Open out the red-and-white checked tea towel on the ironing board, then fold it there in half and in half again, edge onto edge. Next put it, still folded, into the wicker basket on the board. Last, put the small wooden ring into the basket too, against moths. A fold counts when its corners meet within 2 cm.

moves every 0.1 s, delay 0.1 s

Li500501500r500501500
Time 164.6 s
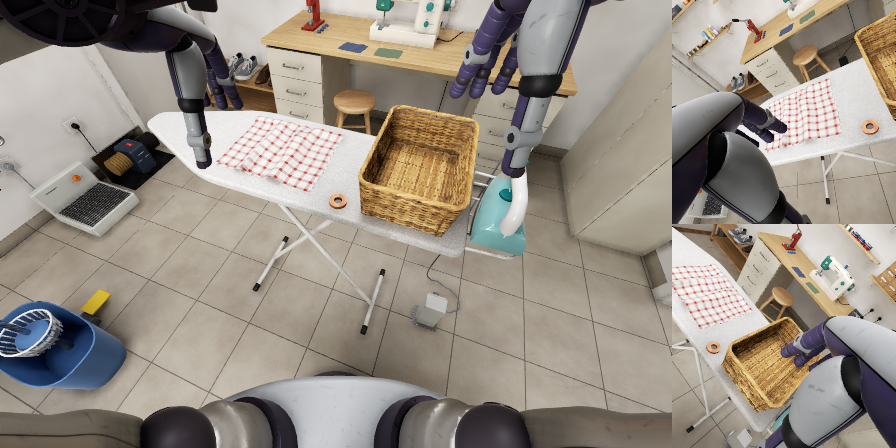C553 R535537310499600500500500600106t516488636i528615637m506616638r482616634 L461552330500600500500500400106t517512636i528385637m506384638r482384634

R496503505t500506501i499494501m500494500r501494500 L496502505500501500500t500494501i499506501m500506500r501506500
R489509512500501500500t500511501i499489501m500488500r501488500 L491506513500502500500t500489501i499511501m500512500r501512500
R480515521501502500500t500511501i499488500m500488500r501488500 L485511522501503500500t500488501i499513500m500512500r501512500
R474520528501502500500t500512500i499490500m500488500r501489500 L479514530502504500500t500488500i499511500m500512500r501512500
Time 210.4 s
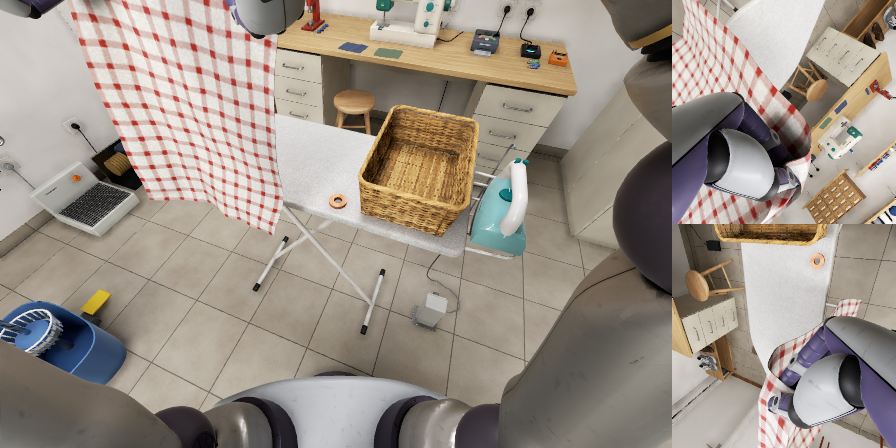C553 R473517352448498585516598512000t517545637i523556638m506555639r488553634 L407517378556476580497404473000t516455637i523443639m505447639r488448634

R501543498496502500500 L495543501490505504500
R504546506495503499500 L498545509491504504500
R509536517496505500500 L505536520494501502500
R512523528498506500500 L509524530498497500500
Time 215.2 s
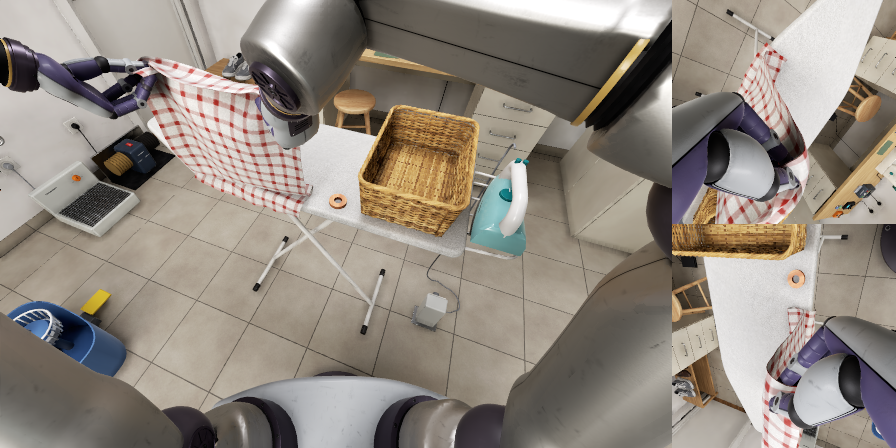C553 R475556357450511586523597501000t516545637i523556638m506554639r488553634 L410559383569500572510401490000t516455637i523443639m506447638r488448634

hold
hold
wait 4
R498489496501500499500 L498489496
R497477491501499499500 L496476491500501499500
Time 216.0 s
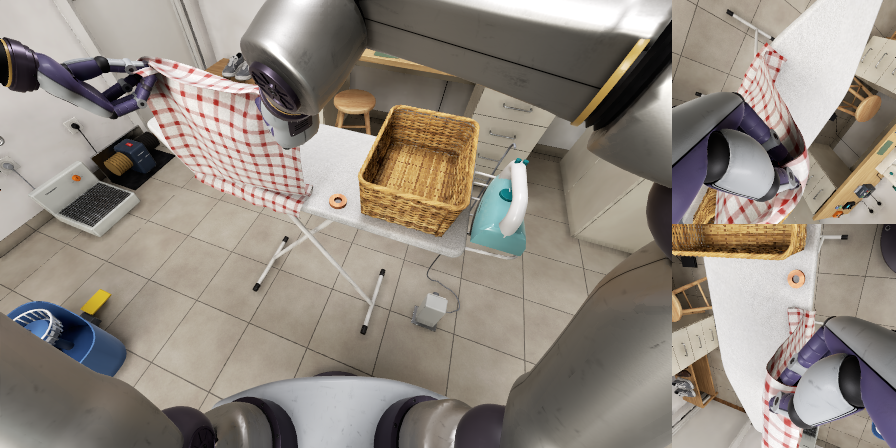C553 R475555357450511586523597502000t516545637i523556638m506554639r488553634 L410558382569500572510401490000t516455637i523443639m505447638r488448634

R495465486501498499500 L494464485500502499500
R493460484501498499500 L493459483501502499500
R492461480501497499500 L492459480501502499500
R492467480501496499500 L492466480501503500500
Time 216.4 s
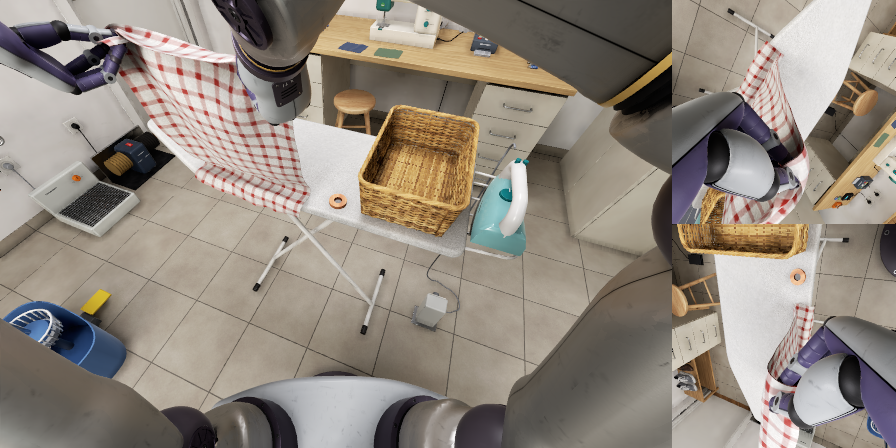C553 R472539349447511584525597504000t516545637i523556638m505554639r488553634 L407541375571498571508401489000t516455637i523443639m506447638r488448634

R492484481501496499500 L492484481500504501500
R494503484500496498500 L493503484499503502500
R498517495 L498517495499502503500
R502526506499499500500 L502525506499501503500
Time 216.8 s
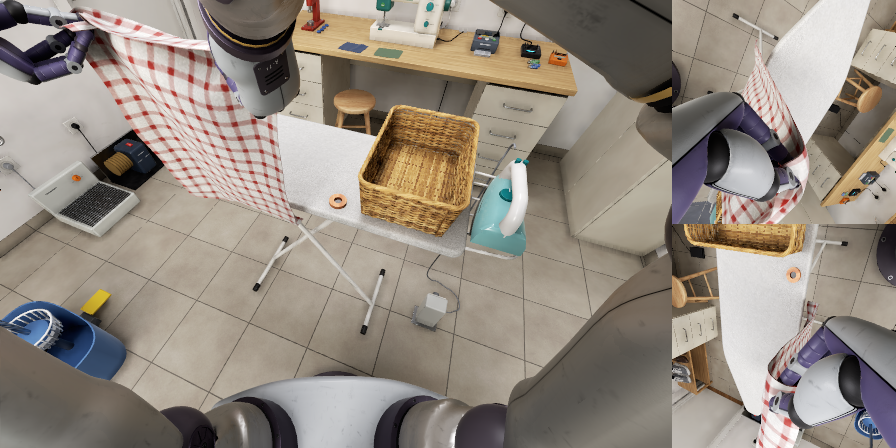C553 R469538343443512581527596505000t516545637i523556638m505554639r488553634 L404540369574501568511401490000t516455637i523443639m505447638r488448634

R504530512 L504530512499501502500
R505529511498500501500 L504529511499500502500
R505527509 L504527510500500503500
R504523508498500501500 L504522509500500503500
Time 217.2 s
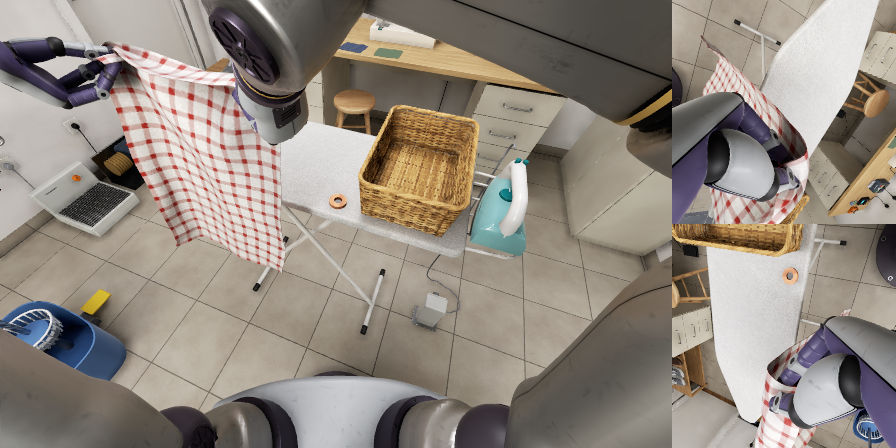C553 R471550348443513581526597503000t516545637i523556638m505554639r488553634 L406552373574504567514401490000t516455637i523443639m505447638r488448634

R502513505 L502513505
R501505502
hold
L500500500
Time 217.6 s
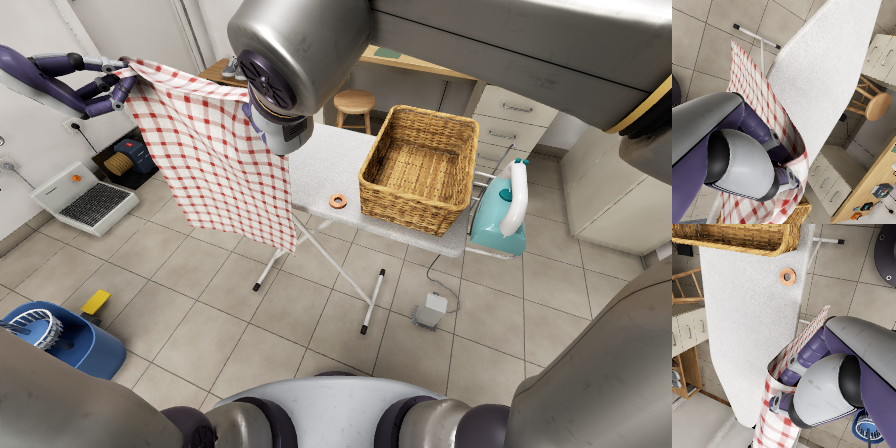C553 R472554349443513581525597502000t516545637i523556638m505554639r488553634 L407556375574505567515402491000t516455637i523443639m505447638r488448634

hold
hold
hold
hold
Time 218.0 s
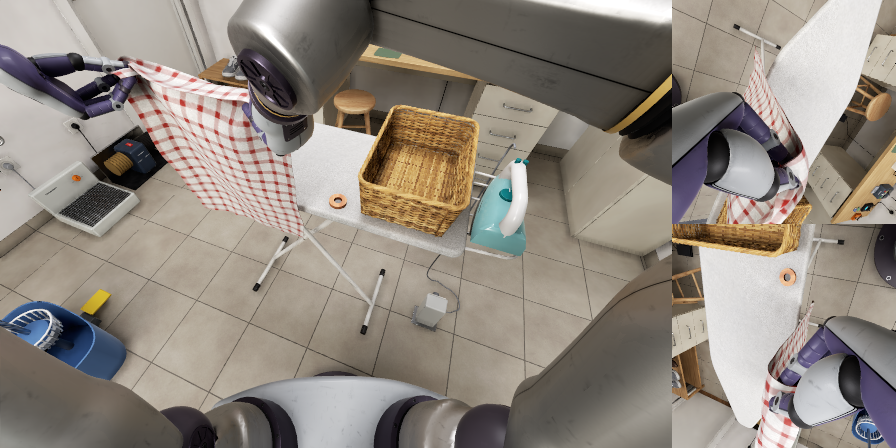C553 R472554349443513581525597502000t516545637i523556638m505554639r488553634 L407556375574505567515402491000t516455637i523443639m506447638r488448634

hold
hold
hold
hold
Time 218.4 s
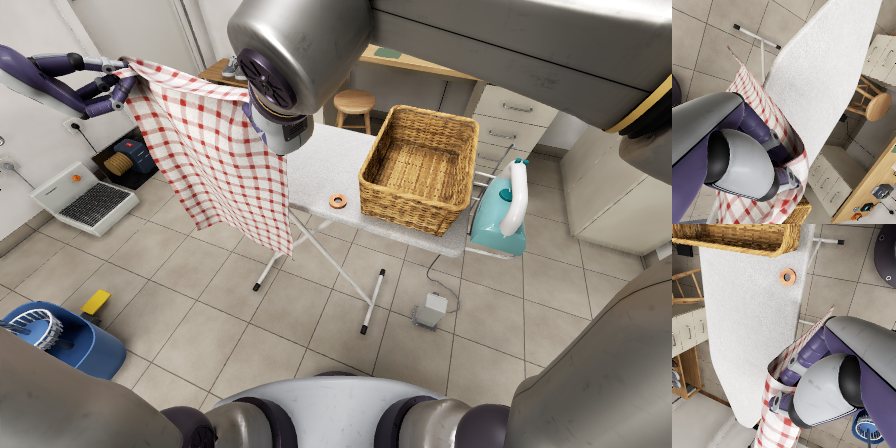C553 R472554349443513581525597502000t516545637i523556638m505554639r488553634 L407556375574505567515402491000t516455637i523443639m505447638r488448634

hold
hold
hold
hold
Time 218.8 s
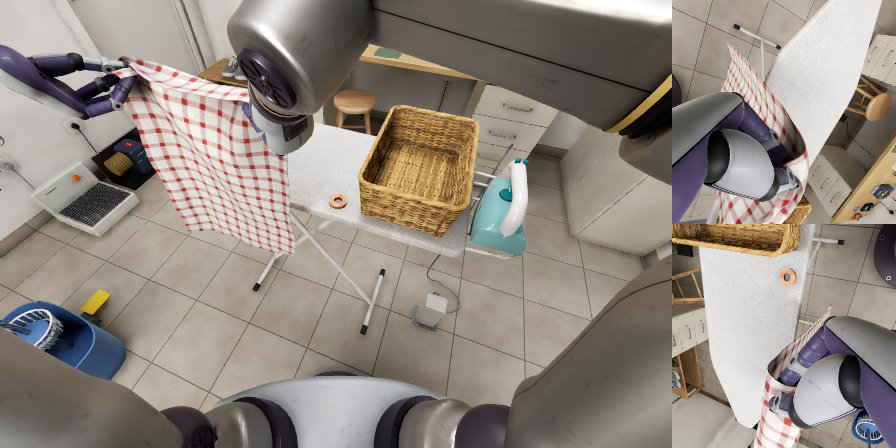C553 R472554349443513581525597502000t516545637i523556638m506554639r488553634 L407556375574505567515402491000t516455637i523443639m505447638r488448634

hold
hold
hold
hold
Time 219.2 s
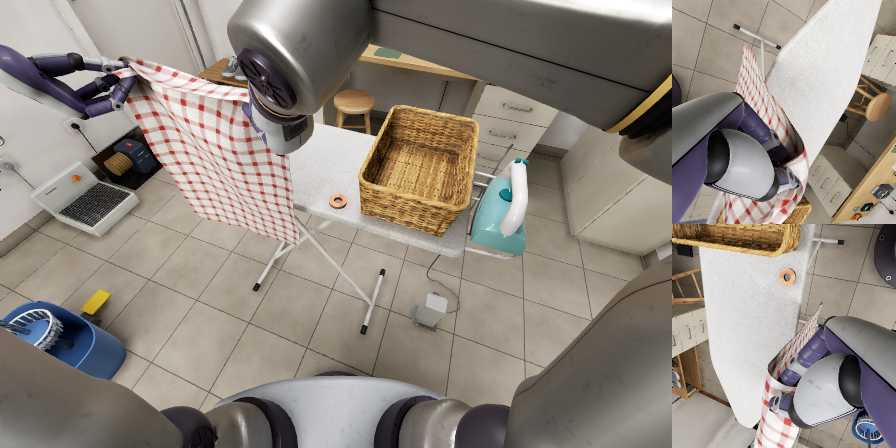C553 R472554349443513581525597502000t516545637i523556638m506554639r488553634 L407556375574505567515402491000t516455637i523443639m506447638r488448634

L500503501
R500500501 L500506501500500501500
L500508501
R501500501 L500508501
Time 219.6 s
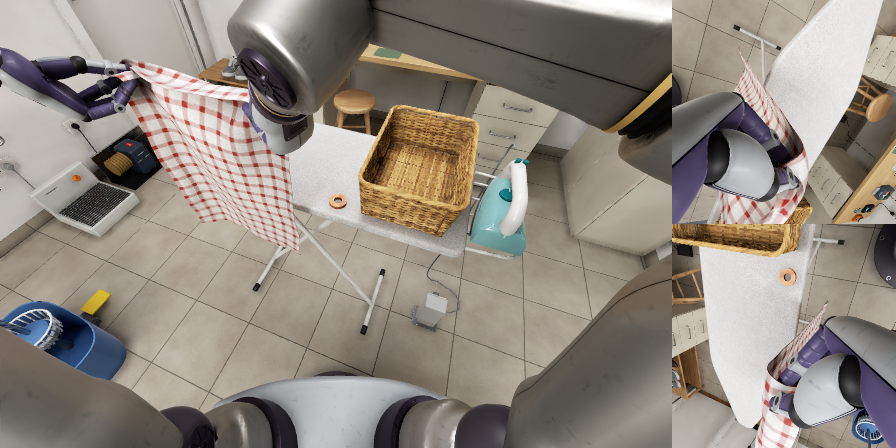C553 R472554350443513581525597502000t516545637i523556638m505554639r488553634 L407558375574506567516402491000t516455637i523443639m506447638r488448634

L500508501
R500500501 L501507501499500500500
R500500501 L500507501
L500508501
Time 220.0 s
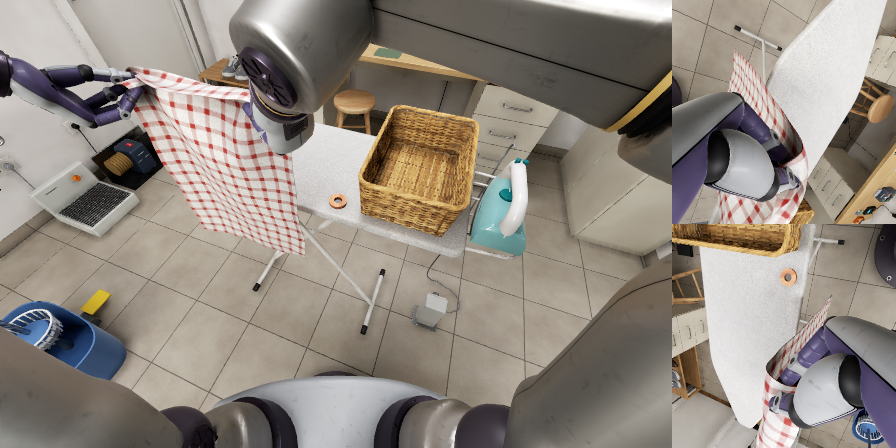C553 R472554350443513581525597502000t516545637i523556638m506554639r488553634 L407561375574506567516402491000t516455637i523443639m506447638r488448634

R501499501 L500508501500500501500
R501500503 L501507502
R503500508500501500500 L504506508
R505499515501502501500 L506504515500499499500
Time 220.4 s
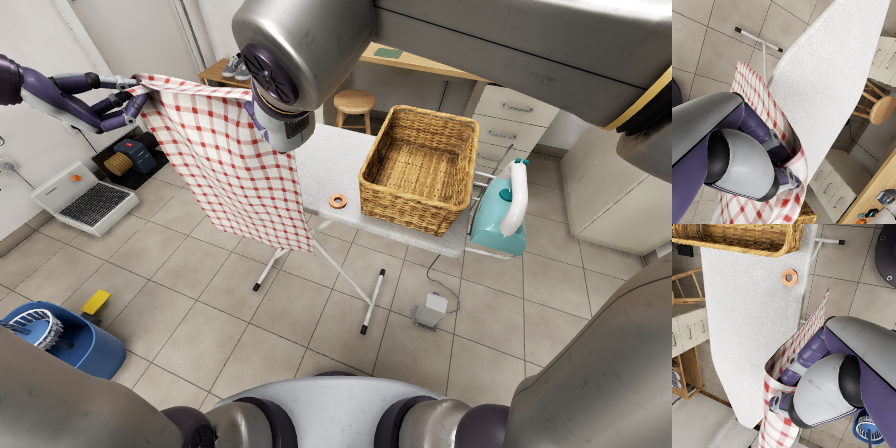C553 R473554352443513581525597502000t516545637i523556638m506554639r488553634 L408564377574507567517402491000t516455637i523443639m506447638r488448634

R509498524502503501500 L510502525500498499500
R512498531502504502500 L513499532500497498500
R514497535502505502500 L515497536501496498500
R514495535502505502500 L514494534502496498500
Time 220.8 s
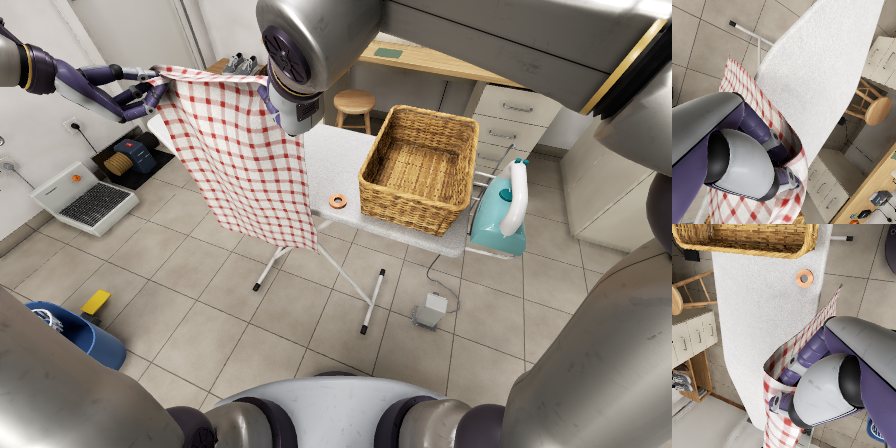C553 R478553364447510585523597503000t516545637i523556638m505554639r488553634 L413564390571505570515401492000t516455637i523443639m505447638r488448634

R513491533502505502500 L513491532502496497500
R511489530503505502500 L513489530502495497500
R511487529503506502500 L513488530502495497500
R512488529503506502500 L512488530503495497500
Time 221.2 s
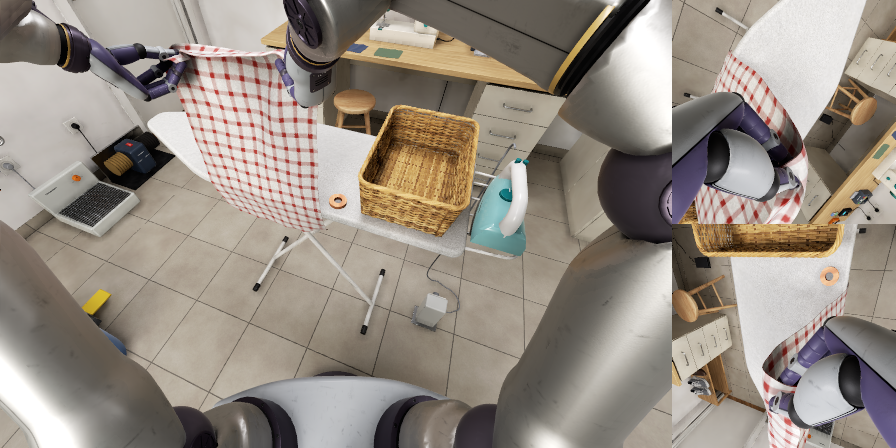C553 R483548378454506589521598505000t516545637i523556638m506554639r488553634 L419560404567500574511401490000t516455637i523443639m506447638r488448634

R510489526503505502500 L510489526503495498500
R509490521503504502500 L509490520503496498500
R505494512 L505495513
R502498504
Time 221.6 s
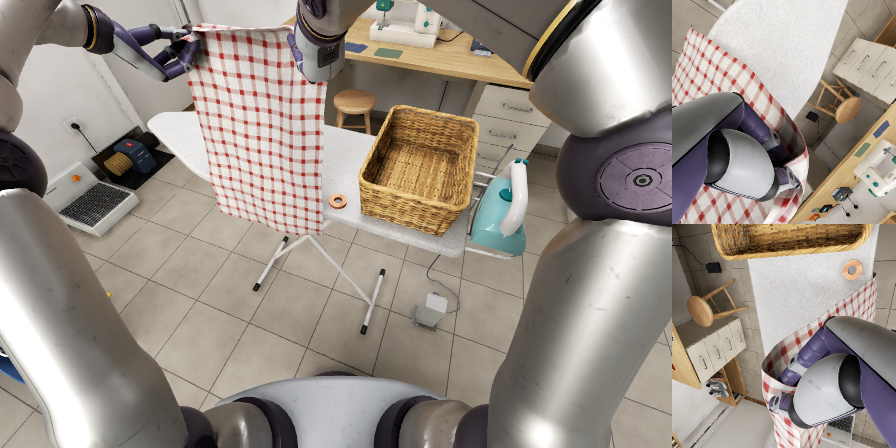C553 R487544387459502591519598506000t516545637i523556638m506554639r488553634 L422556413563496578509401487000t516455637i523443639m506447638r488448634

L499499500
hold
hold
hold
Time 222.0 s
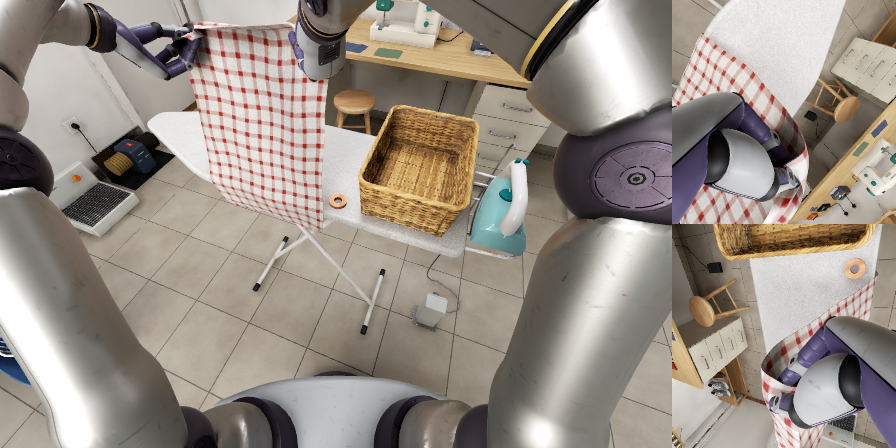C553 R487544388459502591519598507000t516545637i523556638m505554639r488553634 L422556413563496578509401487000t516455637i523443639m505447638r488448634

hold
hold
hold
hold
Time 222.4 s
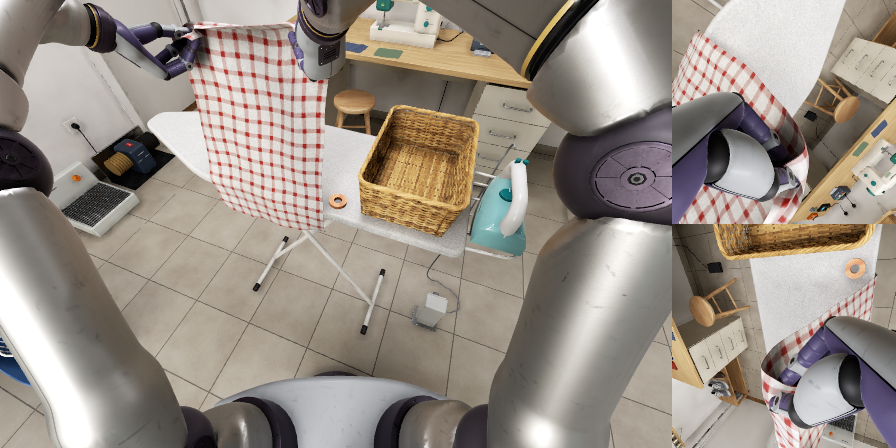C553 R487544388459502591519598507000t516545637i523556638m506554639r488553634 L422556413563496578509401487000t516455637i523443639m505447638r488448634

hold
hold
hold
hold
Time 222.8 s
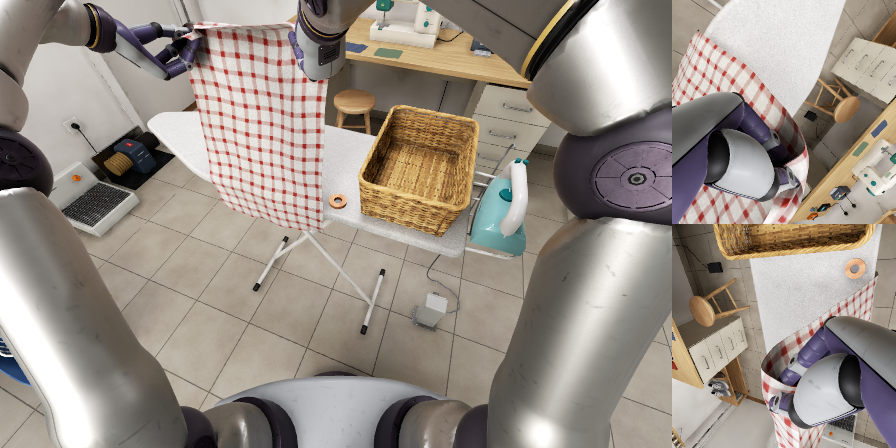C553 R487544388459502591519598507000t516545637i523556638m506554639r488553634 L422556413563496578509401487000t516455637i523443639m506447638r488448634

hold
hold
hold
hold
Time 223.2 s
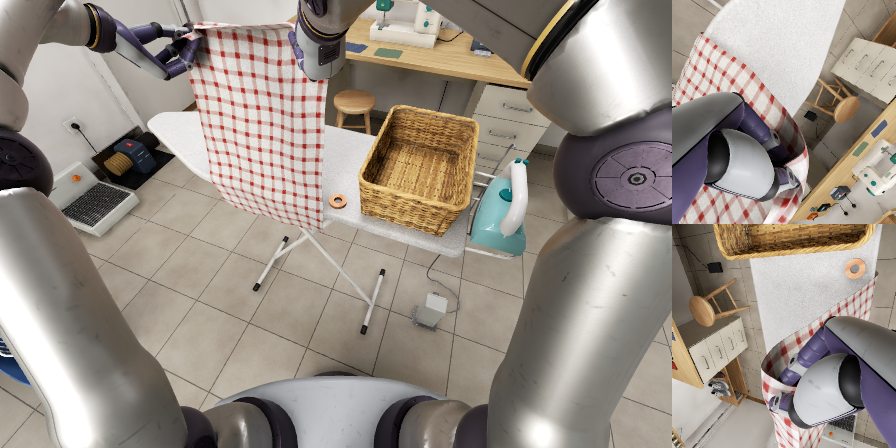C553 R487544388459502591519598507000t516545637i523556638m506554639r488553634 L422556413563496578509401487000t516455637i523443639m505447638r488448634

hold
hold
hold
R502500509501501500500 L501499509502497498500
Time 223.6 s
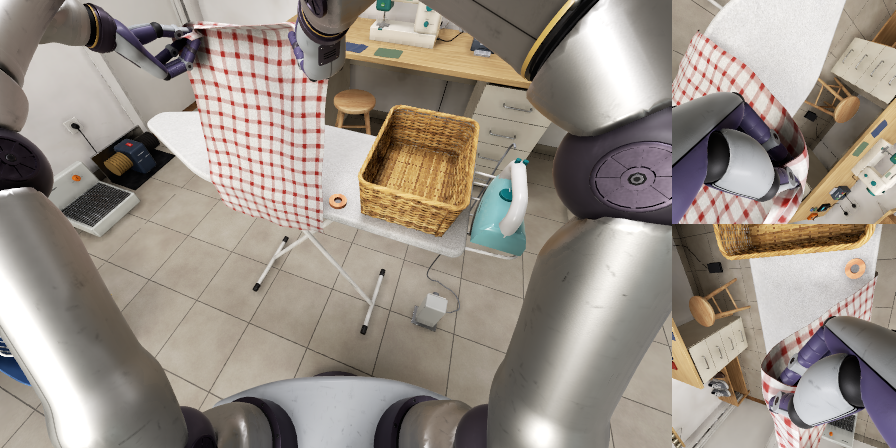C553 R487544388459502591519598507000t516545637i523556638m505554639r488553634 L422556413563496578509401487000t516455637i523443639m506447638r488448634

R503500518501502499500 L503498518504494497500
R504501525501503499500 L505499524505492496500
R504501525501503499500 L505499525506492496500
R505512525500503498500 L506510525504493498500
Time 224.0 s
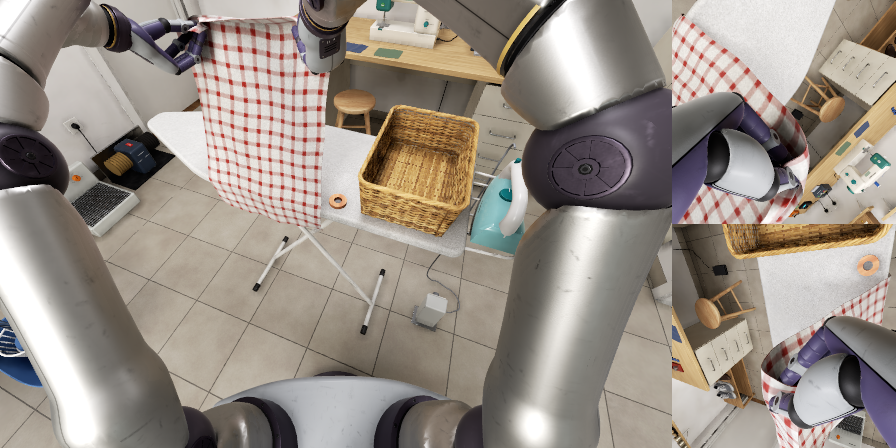C553 R488545397462501592520598507000t516545637i523556638m505554639r488553634 L424555422555487583506402481000t516454637i523443639m505447638r488448634

R506522521498502497500 L505521521501495500500
R506530516497500496500 L504529516499497502500
R506534512497499496500 L504533512497499503500
R506535510496499496500 L504535510496500504500
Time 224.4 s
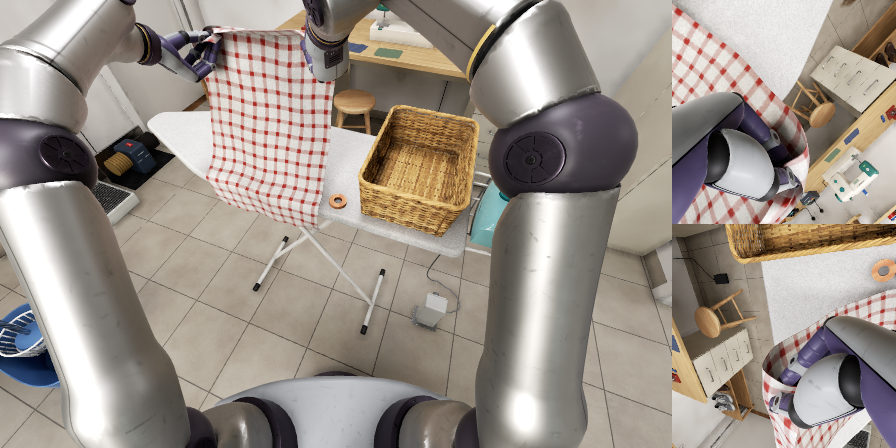C553 R490556404462506592525597504000t516545637i523555638m506554639r488553634 L426566430551489585509402482000t516455637i523443639m506447638r488448634

R506535510496499496500 L503535510496500505500
R506536510496498496500 L504535511496500505500
R506535508496498496500 L503534510496501505500
R504532503496497494500 L501531505497502506500
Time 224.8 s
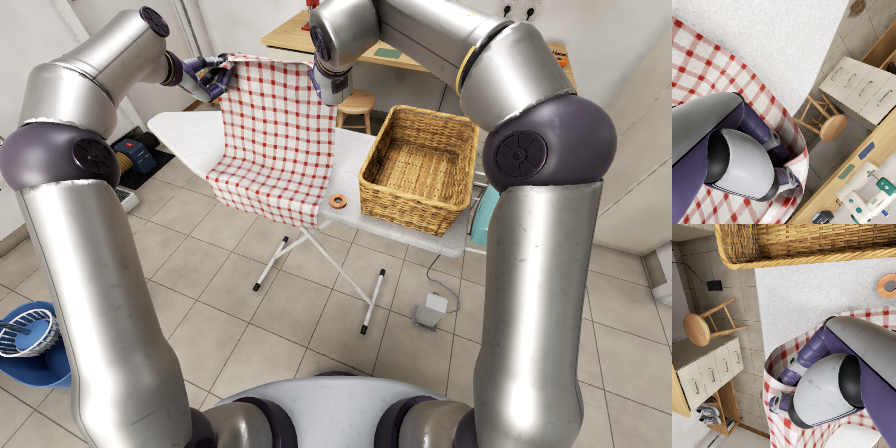C553 R493572409461514591531595499000t516545637i523555638m505554639r488553634 L428582434553498585516402487000t516455637i523443639m505447638r488448634

R501528495496496493500 L498526497498504507500
R498520488497495493500 L496518490498506508500
R496513483497494493500 L494511486498507509500
R495510481497494492500 L493508484498507509500
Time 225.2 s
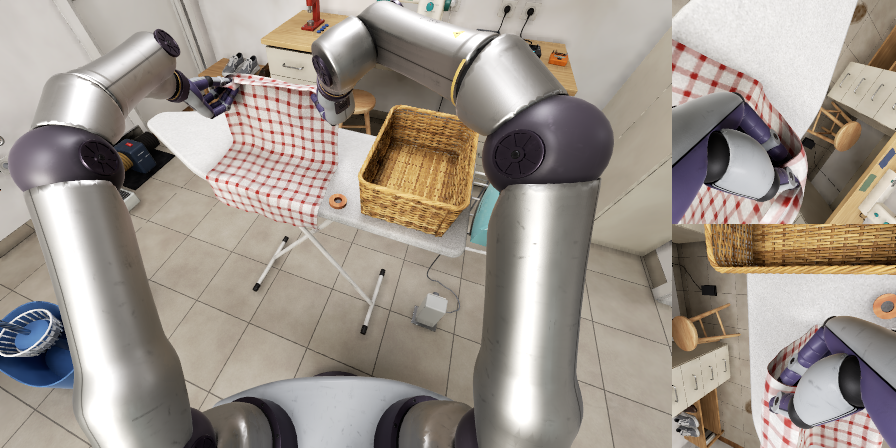C553 R492581404456522587540592498000t516545637i523555638m506554639r488553634 L427591431560506580526404488000t516455637i523444639m505447638r488448634

R496510481498493492500 L493509484498508509500
R495510481498493493500 L493508485499508509500
R495511481498493493500 L494508484500508508500
R494512481499494492500 L493509484501509508500
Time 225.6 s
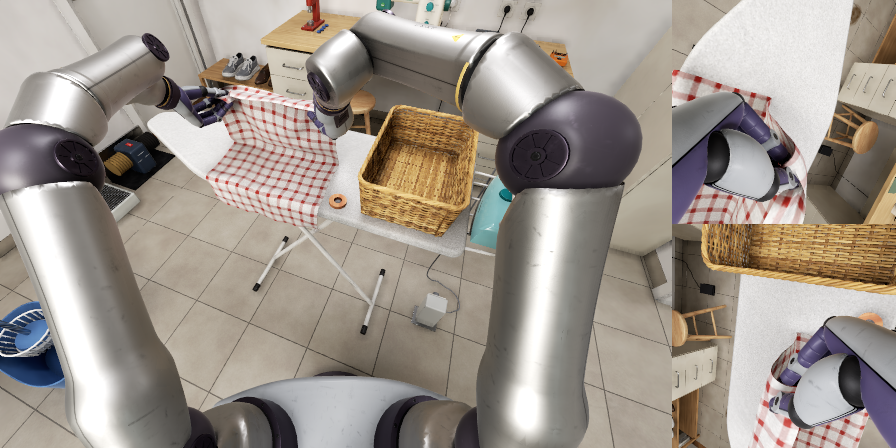C553 R489586396450529581550587500000t516545637i523555638m506554639r488553634 L424595423567515572537408486000t516455637i523444639m506447638r488448634

R495512481500494492500 L493509484502509508500
R494514481501494492500 L493510484502509508500
R494513481501493493500 L493509484503509508500
R494514482501493493500 L493511485504510508500
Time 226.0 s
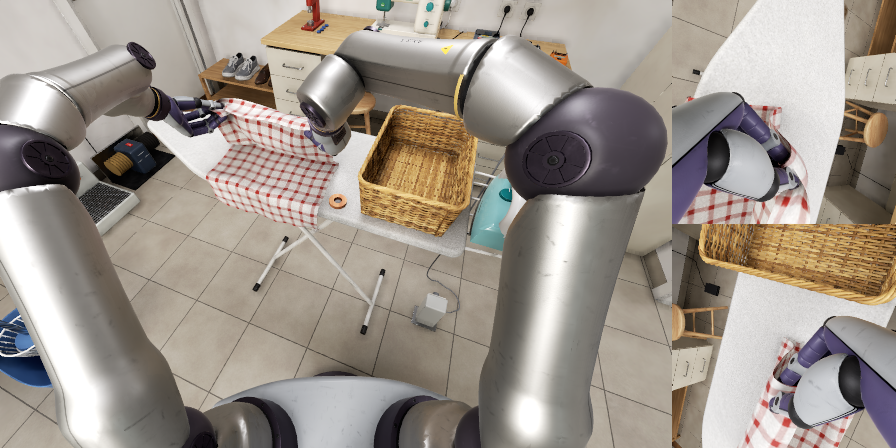C553 R487592388446534577559580506000t516545637i523555638m506554639r488553634 L421599416574521563545414477000t516455637i523444639m505447638r488448634

R494514481501493493500 L493509484504510508500
R493514481502493493500 L493510483504509508500
R494514481502493493500 L493510483504509508500
R494515481502492493500 L493510484504509508500
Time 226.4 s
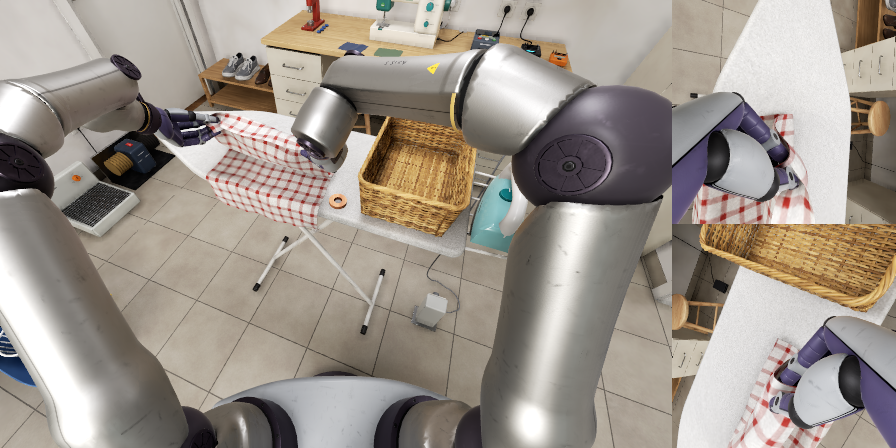C553 R484598379442538572566573515000t516546637i523555638m506554639r488553634 L419604408580527554550421465000t516455637i523444639m505447638r488448634

R495515482502492493500 L493510484504509507500
R495515483503493493500 L494511485505509506500
R495517484504494493500 L493514486505509506500
R495519486505494493500 L493515486506509506500
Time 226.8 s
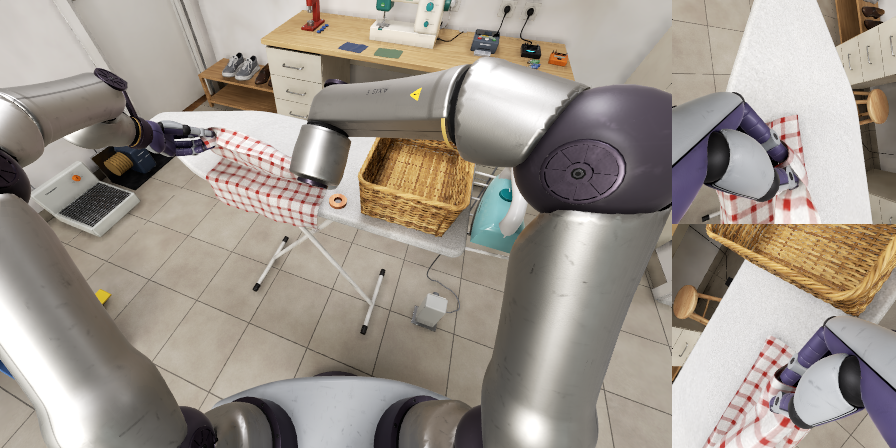C553 R481605372438541567571565526000t516546637i523555638m506554639r488553634 L416609402584531545552429452000t516454637i523444639m506447638r488448634

R495520486505494493500 L493516486506509505500
R495519486505494494500 L494515486507509505500
R496519486506494494500 L494516486507508505500
R496520486505493495500 L493516486507508506500
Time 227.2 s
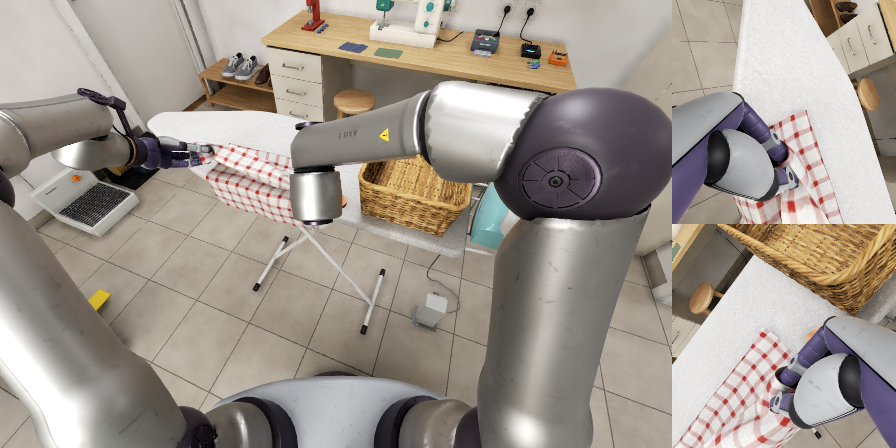C553 R479613366436541565574556538000t516546637i523555638m506554639r488553634 L413616395586534538550439439000t516454637i523444639m506447638r488448634

R496520487504492495500 L493516486507508506500
R497520487505492495500 L494516486507507506500
R497520488505492495500 L495517487507507505500
R497518492505494495500 L496516491507507504500
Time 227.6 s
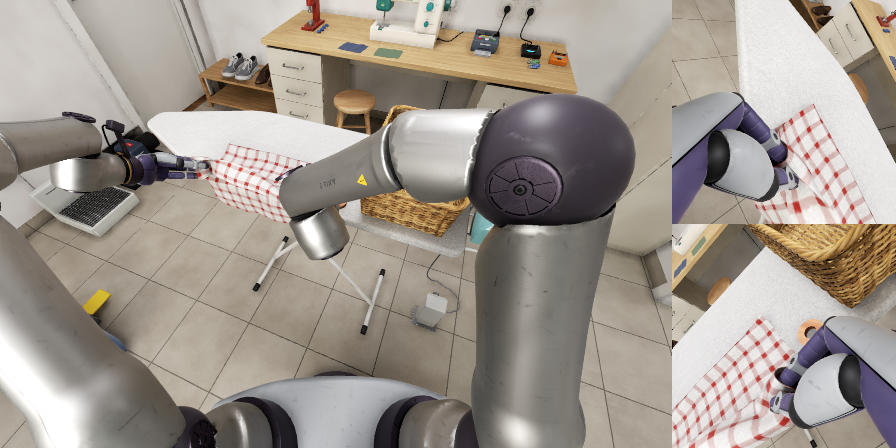C553 R477622360431541560572547551000t516546636i523555638m506554639r488553634 L411623389587537532548450428000t516454637i523444639m505447638r488448634

R498517495506496494500 L497515494507507504500
R500517496507497494500 L498515496506507503500
R500516497508497494500 L498515497506507503500
R500516498508497495500 L498515497507507503500
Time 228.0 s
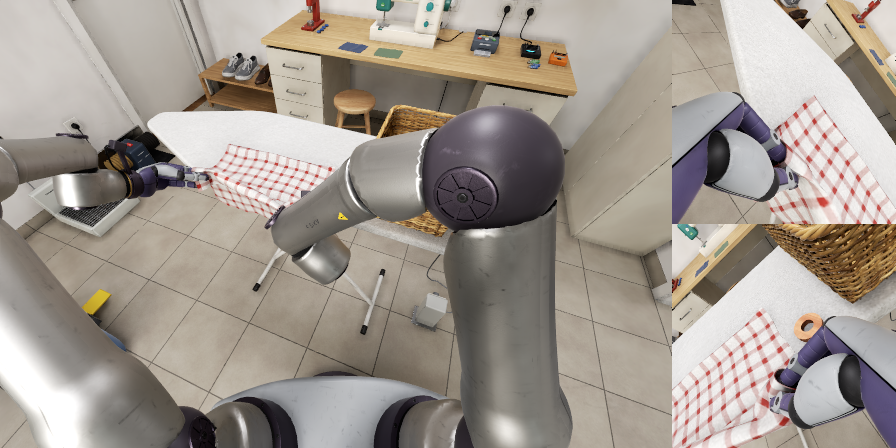C553 R477629358431541560573535559000t516546636i523555638m505554639r488553634 L410630386588539526542459419000t515454637i523444639m506447638r488448634

R499517497508496497500 L498515496508506503500
R499517497507496498500 L498515497508506503500
R500517498506495499500 L498515497508505503500
R501516499506495499500 L499515497508505503500
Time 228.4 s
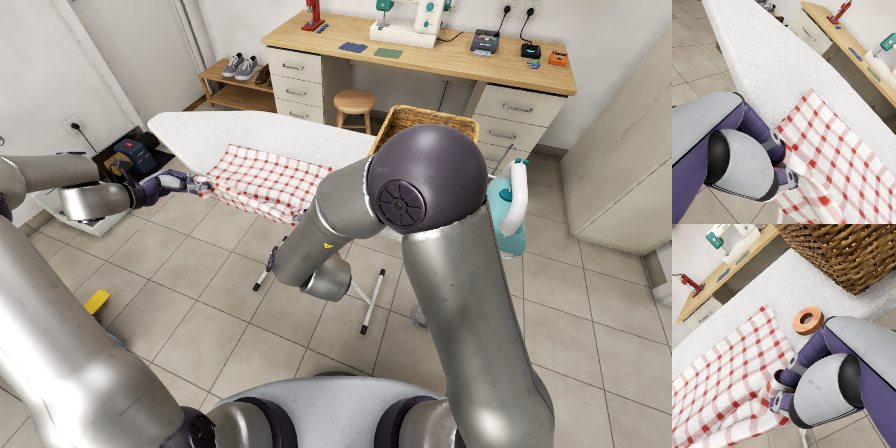C553 R476636357429538559569526567000t516546636i523555638m506554639r488553634 L409636385589540523536471411000t515454637i523444639m506447638r488448634

R501516499506496499500 L499515498508505503500
R501515500507497499500 L500514500507505502500
R502513502507498499500 L500512502506504501500
R502511503507498499500 L501511503506503501500
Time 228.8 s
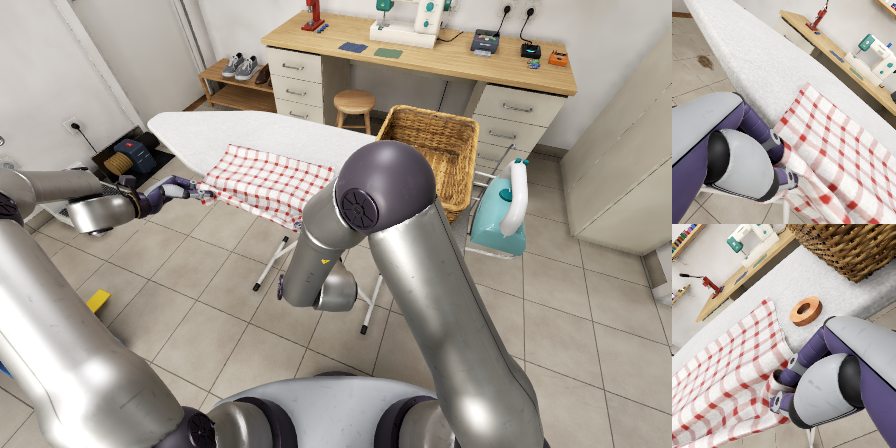C553 R477643357426533559566519573000t516546636i523555638m506554639r488553634 L409642385589541521531482407000t515454637i523444638m505446638r488448634

R502511503507498498500 L501511502506503502500
R503512503508499499500 L501511502506503502500
R503513503508499500500 L501511503506503501500
R502512503507499501500 L501511503506503501500
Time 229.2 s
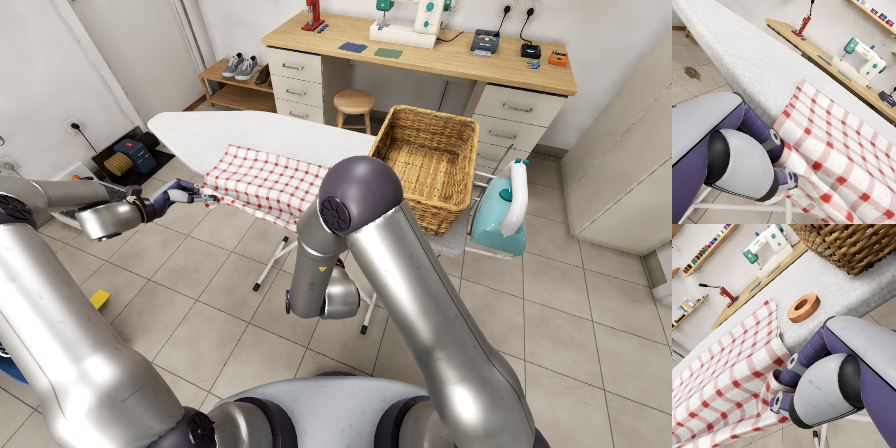C553 R478647359425528560564509576000t516546636i523555638m506554639r488553634 L410647386589541521526491404000t515454637i523444638m506446638r488448634

R502510503506499501500 L501510503506502501500
R501506501504499501500
L500502500
hold
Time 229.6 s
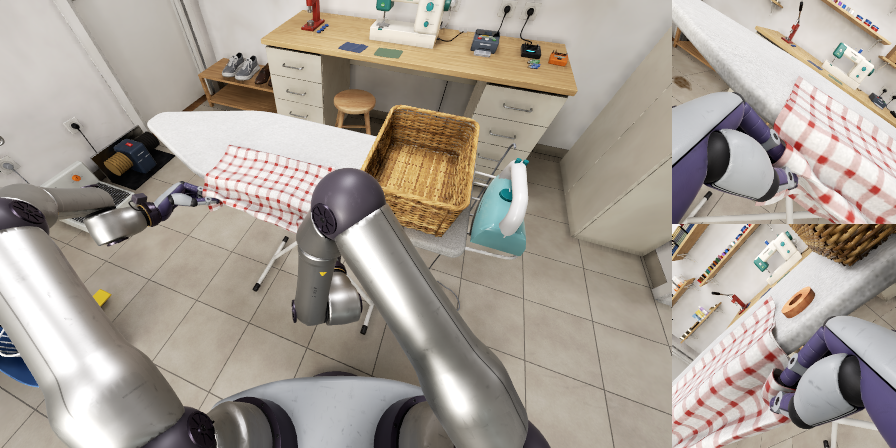C553 R478650359424523561563506577000t515546636i523555638m506554639r488553634 L410650386589541521525497403000t515454637i523444638m505446638r488448634

hold
hold
R501504501501500499500t506538480i498474487m500486492r500501500 L500503501501501500500t507460478i498526487m500513492r500499500
R501507502t504522489i499492496m500498496r499510501 L501506502t504477489i499512495m500500498r499490501
R501508503502500500500t501492499i501513500m500519499r498524501 L501508503t502508499i501488500m500479502r498476502
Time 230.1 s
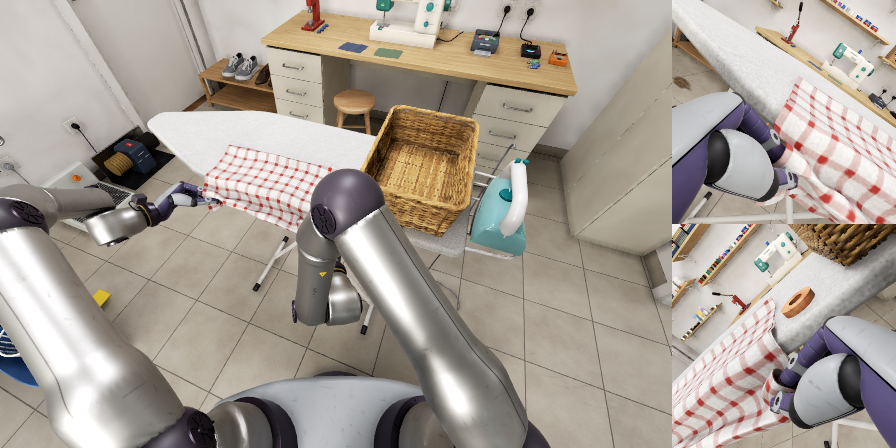C553 R479651360424523561563505577000t515546636i523555638m505555639r488554634 L410651387589540521524497403000t515454637i523444638m506446638r488447634

R501507503502499500500t501475501i503529500m500527500r498525500 L501507503501500501500t502527500i502476500m500469500r498474500
R501507503501499499500t501467501i503528499m500527499r498523499 L501508503t502533500i503473499m500472499r498477499
R501507502501500499500t500476501m500516499 L501507502501501500500t500524500i502480499m500486498r499487498
R502506503502500500500t500490500i501511499m500506499 L500508503501501500500t500509500i501491499
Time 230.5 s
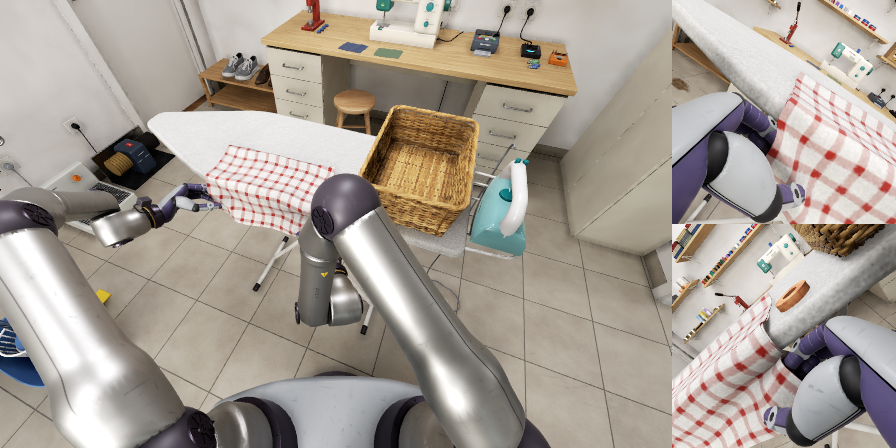C553 R479655361424523561563503578045t517520637i525580638m505584638r485584635 L411654388589541521524498403048t517480637i525418638m505415638r485417635

R504506502502499500500t500499500i501507499 L498507503t500501500i500498500
R509505499i500503500 L491505504501500500500r500499500
R514504495501499499500i500499500 L484503505
R517502493i500497501 L481502505
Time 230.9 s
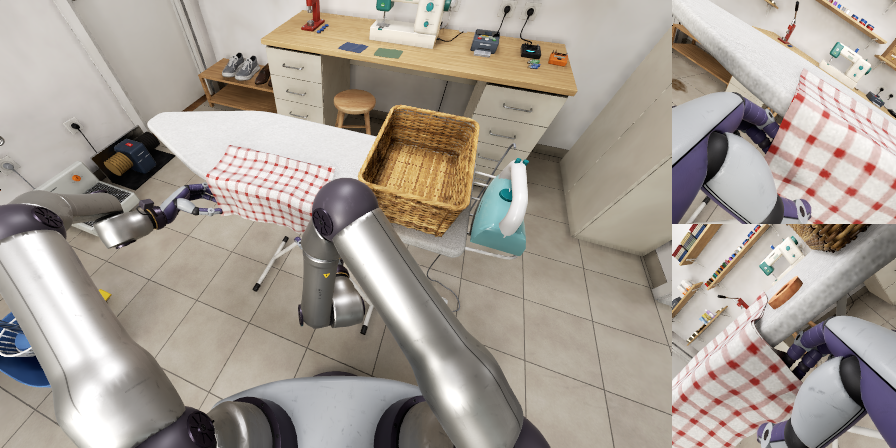C553 R482657361424521561562501578055t517516637i526590637m505587637r485587634 L408657389589541521523500403055t517484637i526414638m506413638r485413634

R518501492500499500500 L479500505
R520500494 L476500506
R521501495 L474499507
R521501496 L475499508
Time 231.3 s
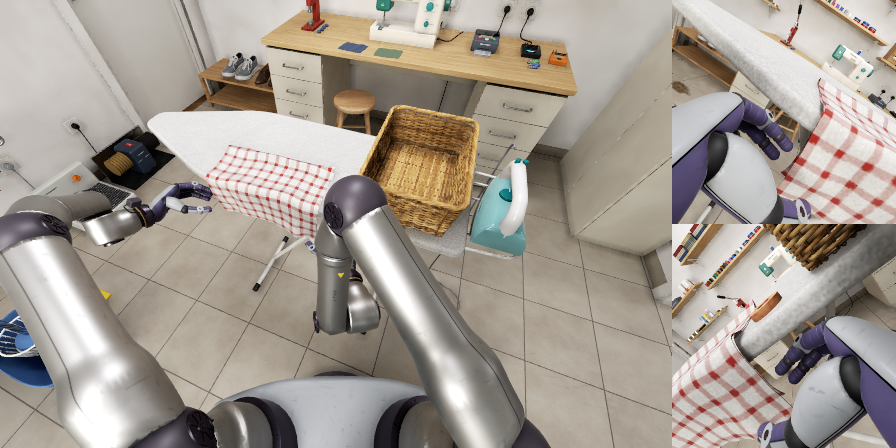C553 R490657358423521560562500579054t517516637i526587638m506587637r485587634 L398657392589540521523500403055t517484637i526414638m505413638r485413634

R518501497 L478499507
R512501499 L487499503
L496500501
hold
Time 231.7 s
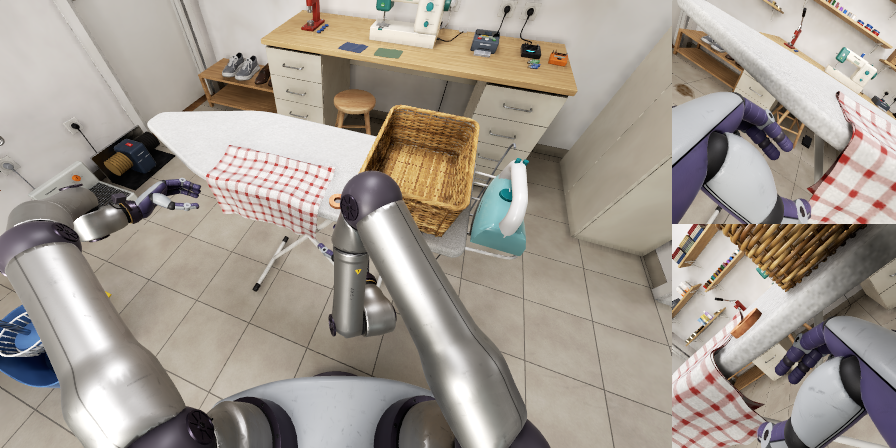C553 R496658357423521560561500579054t517516637i526587638m505587637r485587634 L391656394589540521523500403055t517484637i526414638m505413638r485413634

hold
L500500500
L500496498499500501500t500496500i500504500m500504500r500504500
L499486494498499504500t500490500i499510500m500510500r501509500
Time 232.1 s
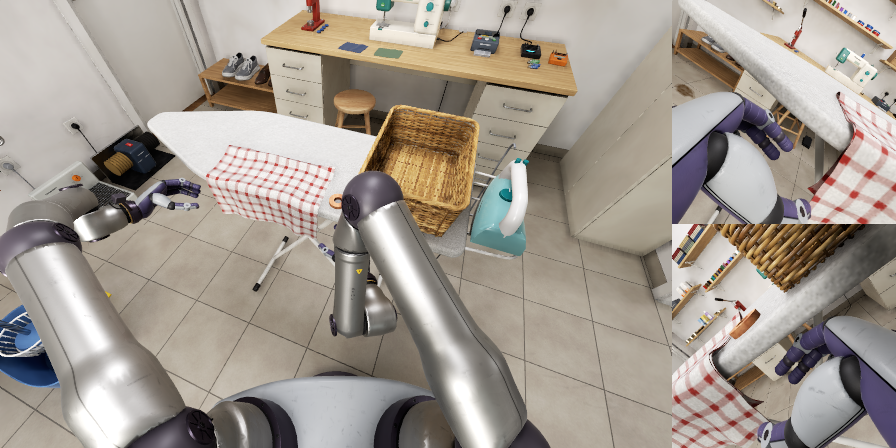C553 R496658357423521560561500579054t517516637i526587638m505587637r485587634 L391656394589541521523500403054t517484637i526414638m505413638r485413634

L498474490497498508500t500498500i500502500m500502500r501506500
L498464485497497513500t500487498i499507499m500503499r501506500
L500459483498499515500t500499500i500504500m500504500r500503500
L506465490500505514500t500498500i500505500m500505500r500504500
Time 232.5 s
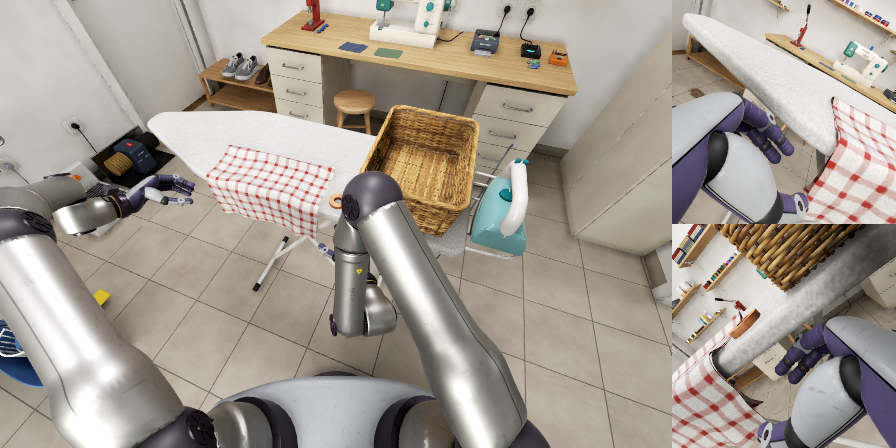C553 R496658357423521560561500579054t517516637i526587638m506587637r485587634 L390645389582553522526500404037t517474636i525422638m506419637r486422634

L512477499501510512500t500499501i500502500m500504500
L515482504502514511500t500492499i500505499
L515483504503515510500t500501500i500501500m500500501
L516484505503515510500t500499500m500501500
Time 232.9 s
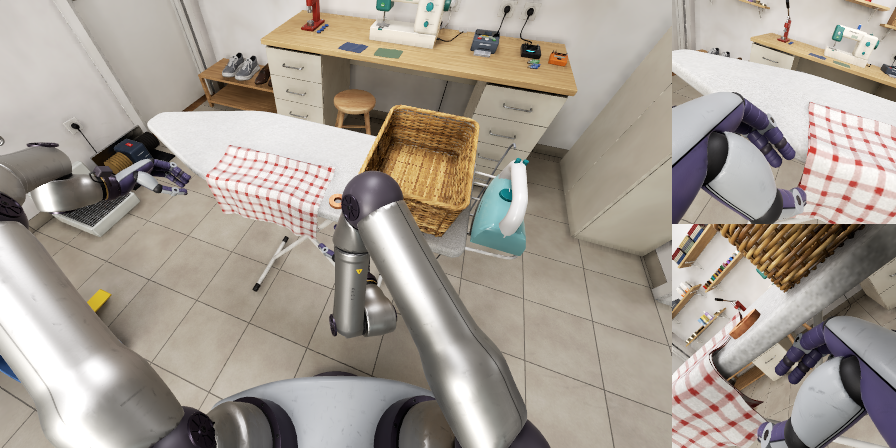C553 R496658357423521560562500579054t517516637i526587638m506587637r485587634 L394635388573567512511506401028t517470636i524427637m506424638r486425634

L517484505502514510500t501489498i500506499m500504499
L517485505502514510500t500500501i500499501m500501500
L517484505502514510500i500498500
L517484505502514511500t499506501
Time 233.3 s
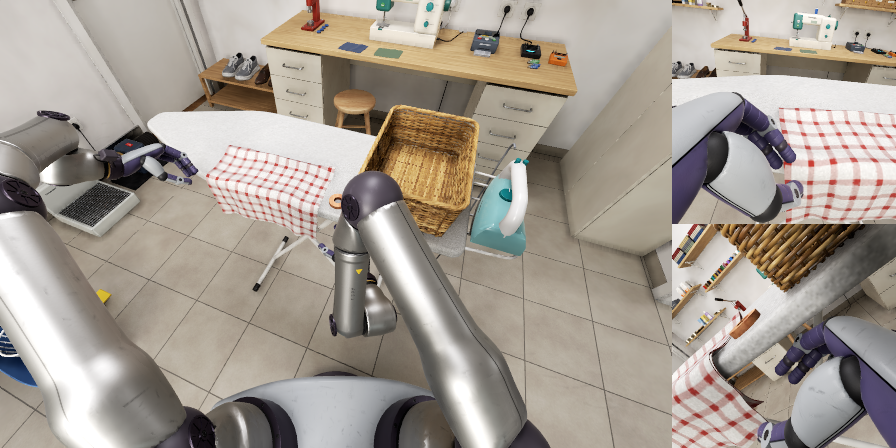C553 R496658357423521560562500579054t517516637i526587638m505587637r485587634 L401628390564577500488509401025t517468636i524428638m505426638r486425634

L518484505502514511500
L518484505502514511500
L519485505502513512500
L522488505502512512500
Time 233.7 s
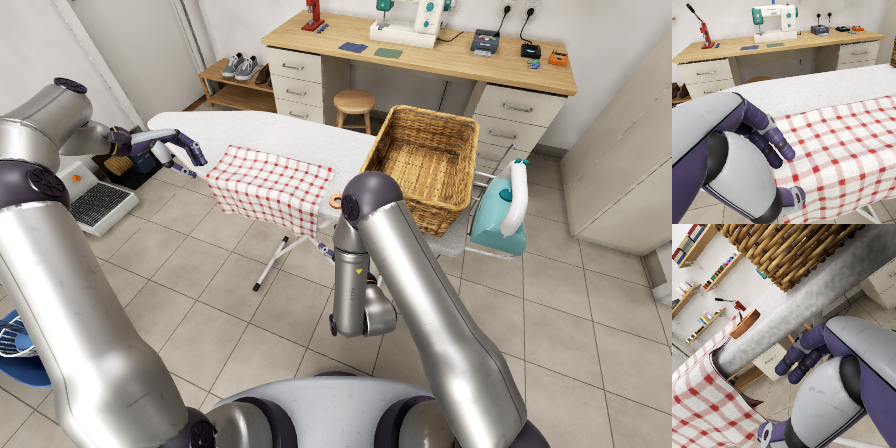C553 R496658357423521560562500579054t517516637i526587638m506587637r485587634 L408622391548587490466508406030t517472637i525426638m506425638r486425634

L527493506502511512500
L534502508503509512500
L538508509505507511500
L539510509506507511500
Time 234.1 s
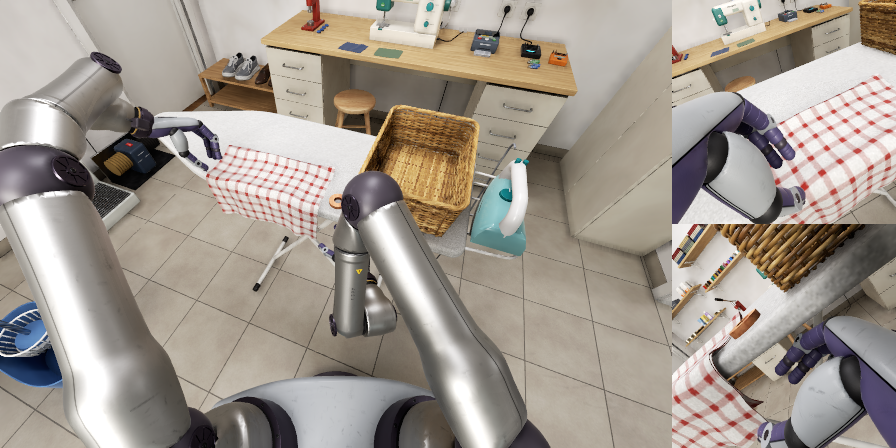C553 R496658357423521560562500579054t517516637i526587638m506587637r485587634 L420621394530594488451504413030t516472637i525426638m506425638r486425634

L537509509506507511500
L536509508506507511500
L535509508507508510500
L534509507507508510500
